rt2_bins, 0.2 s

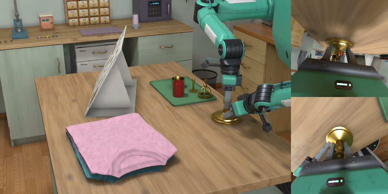R 397 251 61, 2 1 -100, -14 -99 -1, 29. L 381 282 33, 36 -71 -61, 89 45 0, 45. Camera 639 1604 646, 4 -92 -38, -100 -4 -2

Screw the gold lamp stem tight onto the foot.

0 129 129 129 127 128 65 202 128 128 128 128 128 128 151
